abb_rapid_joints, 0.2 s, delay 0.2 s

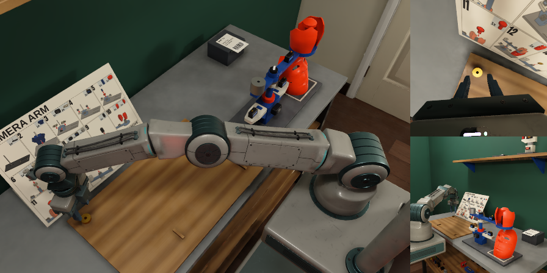R joints -38 73 19 30 -18 79 18, 595 486 74, -1 0 -100, 48 -88 0, 39. Torso joints 501. Base. Camera 50 613 946, 39 -49 -78, -78 -63 0
MoveAbsJ [-37.5,72.6,18.9,30.2,-18.2,79.0,18.4], vmax, fine, tool0;
g_MoveTo 39.1;
Set_torso [501.3];
Set_base [0.0,0.0,0.0];

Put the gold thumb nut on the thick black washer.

MoveAbsJ [-38.1,74.7,18.7,27.6,-18.2,79.3,17.9], vmax, fine, tool0;
Set_base [-0.1,-0.1,0.0];
